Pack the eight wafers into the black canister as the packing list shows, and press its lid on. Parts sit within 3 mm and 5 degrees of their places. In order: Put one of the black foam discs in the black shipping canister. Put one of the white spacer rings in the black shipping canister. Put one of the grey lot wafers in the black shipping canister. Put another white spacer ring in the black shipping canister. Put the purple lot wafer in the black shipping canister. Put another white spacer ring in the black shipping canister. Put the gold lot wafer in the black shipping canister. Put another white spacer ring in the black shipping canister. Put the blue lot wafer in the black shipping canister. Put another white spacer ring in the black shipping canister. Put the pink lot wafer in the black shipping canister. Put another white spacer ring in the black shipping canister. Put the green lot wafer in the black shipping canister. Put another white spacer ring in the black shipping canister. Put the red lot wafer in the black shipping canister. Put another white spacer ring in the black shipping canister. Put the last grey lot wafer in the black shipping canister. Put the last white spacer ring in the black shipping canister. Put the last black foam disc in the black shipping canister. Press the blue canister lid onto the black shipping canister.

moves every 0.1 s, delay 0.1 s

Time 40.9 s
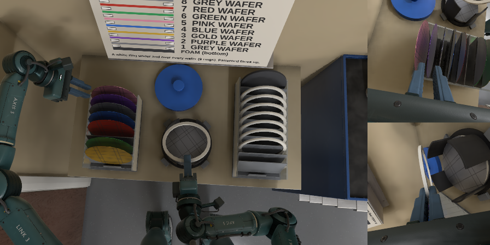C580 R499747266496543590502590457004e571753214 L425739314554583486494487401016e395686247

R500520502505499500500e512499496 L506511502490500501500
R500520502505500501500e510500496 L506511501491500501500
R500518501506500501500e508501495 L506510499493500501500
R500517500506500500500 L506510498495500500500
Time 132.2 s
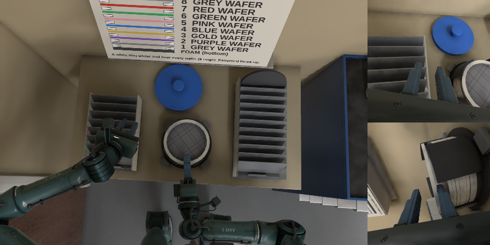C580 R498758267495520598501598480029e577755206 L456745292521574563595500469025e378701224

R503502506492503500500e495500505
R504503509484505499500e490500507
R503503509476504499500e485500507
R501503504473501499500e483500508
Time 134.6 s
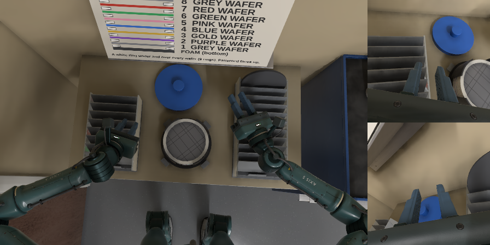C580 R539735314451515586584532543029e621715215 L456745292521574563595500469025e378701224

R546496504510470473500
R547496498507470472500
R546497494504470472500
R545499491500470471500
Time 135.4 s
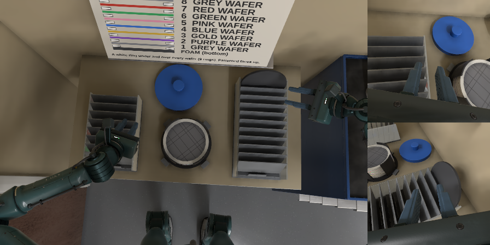C580 R577735311430567524519485597029e624691222 L456745292521574564595500469025e378701224

R507512502487488486500
R500510502491493493500
R497506501496497497500
R498502500
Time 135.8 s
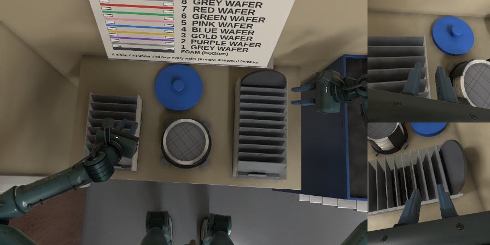C580 R579738311438579506506496600029e617689232 L456745292521574563595500469025e378701224

hold
hold
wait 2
R499500500
hold
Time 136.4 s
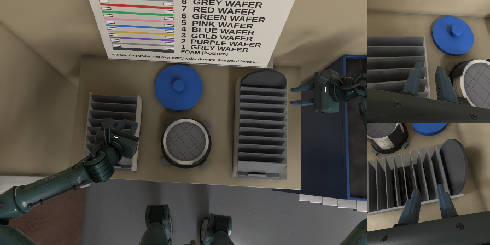C580 R578738311439579507506496600029e617689232 L456745292521574563595500469025e378701224

hold
hold
B505500500
B517500500
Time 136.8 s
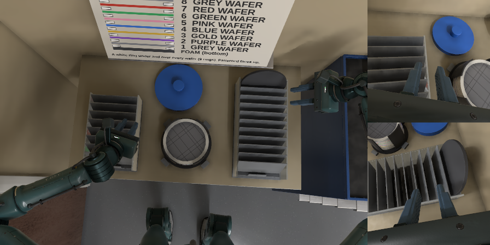C580 R578738311439579507506496600029e617689232 L456744292521574564595500469025e378701224

B532500500
R500503503 B540500500
B536500500
B523500500
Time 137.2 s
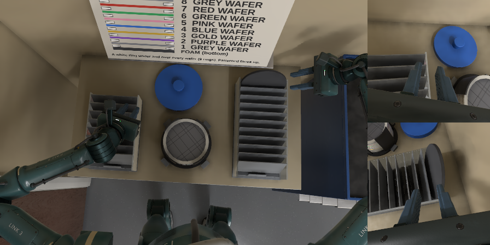C580 R579739327439579506506497600029e618689247 L457745308521575563595499469025e378701239

hold
hold
hold
hold
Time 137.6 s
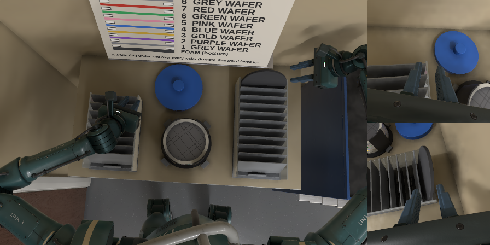C580 R579738328438579507506496600029e618689249 L457745309521574564595500469025e379701241

hold
hold
hold
R498503502497500500495
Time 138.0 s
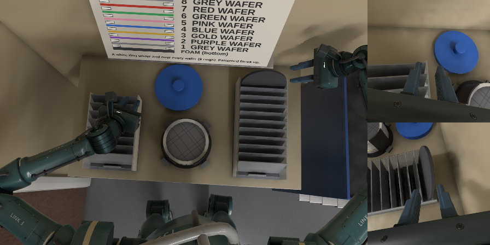C580 R579739329439579506506497600029e618689249 L457745309521574563595500469025e379701241

R495507504494500500500
R492511505492500501500
R492512505492500501500
R492512503494500500500
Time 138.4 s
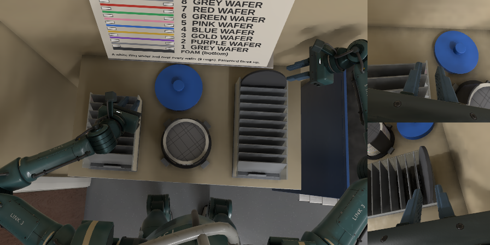C580 R576743331438578498506507600024e611691256 L457745310521574563595500469025e379701241

R492511501496500500500
R492511499497500500500
R491510499497500500500
R493508497496500500500
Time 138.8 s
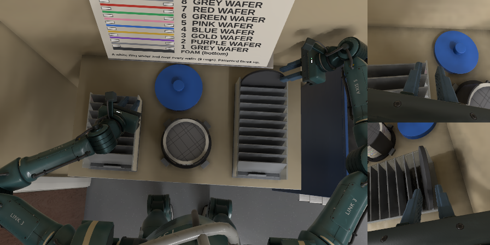C580 R572748330438578493506514599024e607693259 L457745310521574563595500469025e379701241

R496504494495500500500
R498501492495500501500
R499499493496500501500
R499499496497500500500
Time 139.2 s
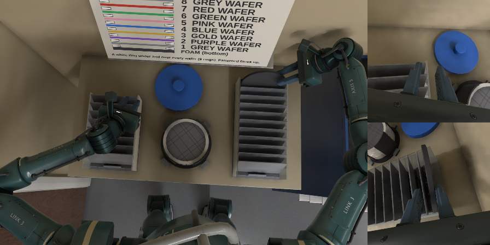C580 R572748328437577488506520598024e607694259 L457745310521574563595500469025e379701241

hold
hold
hold
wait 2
R501499499
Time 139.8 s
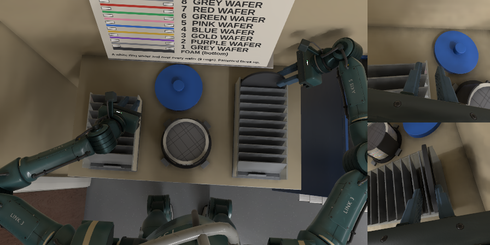C580 R571748327437577487506521598024e606694259 L457745310521574563595500469025e379701241

hold
hold
hold
R500500500500500500476
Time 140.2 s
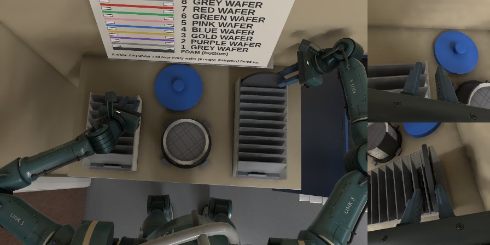C580 R572748327437577487506521598024e607693259 L457745310521574563595500469025e379701241

hold
hold
hold
hold
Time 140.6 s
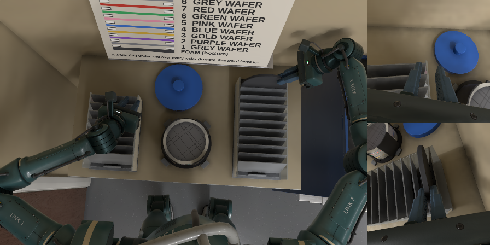C580 R572748327437577487506521598008e607693259 L457745310521574563595500469025e379701241

hold
R501497501500501504500
R504491502501502510500
R506481505501503516500
R508469508502504522500
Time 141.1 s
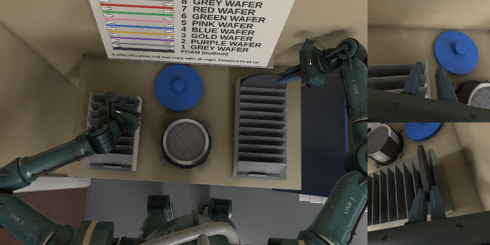C580 R573745328429570489506521598008e606695259 L457745310521574563595500469025e379701241

R501460510504505525500
R489454510506505527500
R474466507504507526500
R459493502497511521500
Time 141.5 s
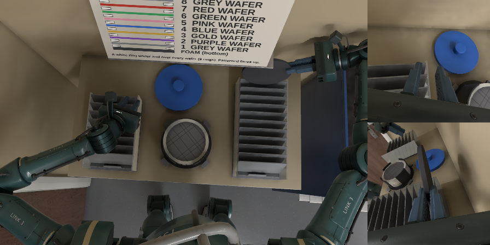C580 R568727332406535501507517598008e607698258 L457745310521574563595500469025e379701241

R450513498490514517500
R448521495481519514500e520522472
R450524494473524511500
R456522493471527509500
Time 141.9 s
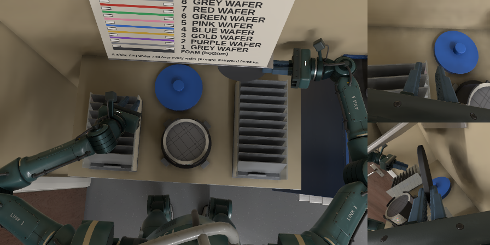C580 R549733331403517518524540589008e616708246 L457745310521574563595500468025e379701241

R460518492472529509500
R463514489477530508500
R465510487482530507500
R468506485488530505500
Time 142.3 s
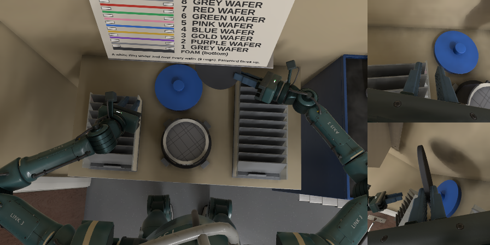C580 R532740327417519552548572551008e620711238 L457745310521574563595500469025e379701241

R471503485492530503500
R475498484494530503500e483527504
R478494482495530504500e472541504
R478491473494530505500e460552502
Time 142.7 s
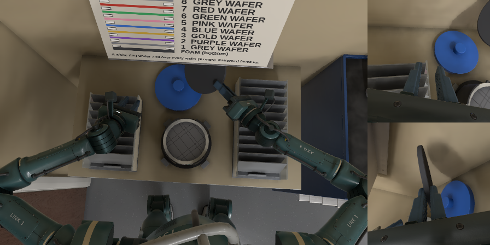C580 R518739319450523584558580513008e614722240 L457745310521574563595500469025e379701241

R478488463491529507500e447554503
R479490452487528512500e439550501
R479496444484526517500
R479506447485524521500
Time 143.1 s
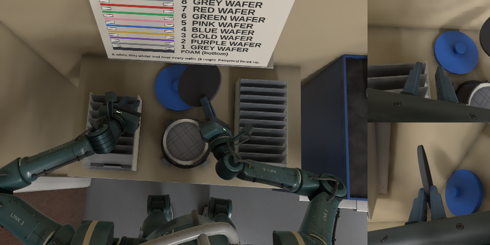C580 R509735302479533592545587479008e588744239 L457745310521574563595500469025e379701241

R479516455487522523500
R483518467490518520500
R488513480494513513500
R493507490497507507500
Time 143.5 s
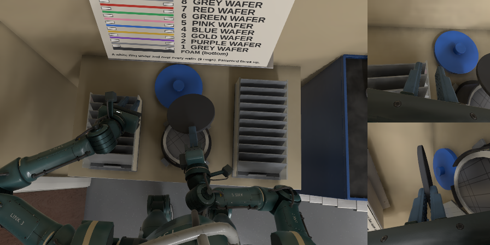C580 R501741283495546589505589454008e569755229 L457745310521574563595500469025e379701241

hold
R500501500
hold
hold
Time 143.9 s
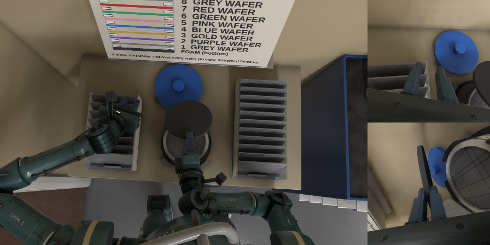C580 R500742282496547588502588453008e568755228 L457745310521574563595500469025e379701241

hold
B497500500
B486500500
B471500500
B461500500
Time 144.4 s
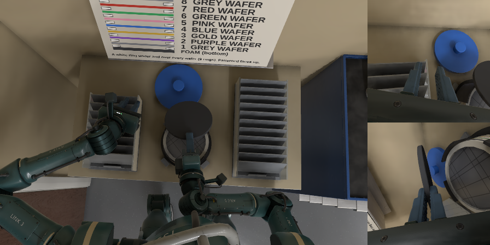C580 R500742277496547588502588453008e567755222 L457745304521575563595499469025e378701235

B462500500
B473500500
R500501502
hold
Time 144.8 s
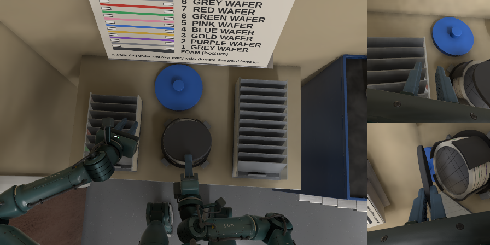C580 R499741264496546589502589454008e567755210 L456744291521574564595500469025e377701223

hold
hold
hold
hold
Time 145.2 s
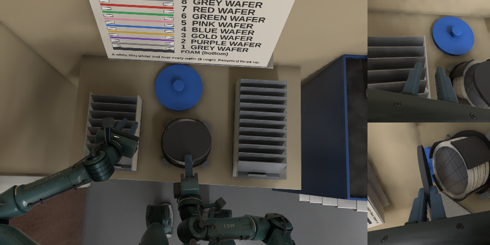C580 R499742265496547588502588453008e567755211 L456745292521574563595500469025e378701224

hold
R500505501503500500500 L506502508500500500540
R499511501505500500500 L514505516500500500540
R499516501507500501500 L523508527500500500536
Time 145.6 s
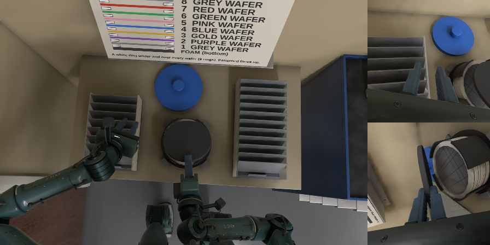C580 R499743265496544590503590456008e569756210 L458745294521574563595500469035e380703228

R499518501509500501500 L530511535
R500517501509500500500 L534513540
R500515500509500500500 L537515542
R500513499509499501500 L537517539
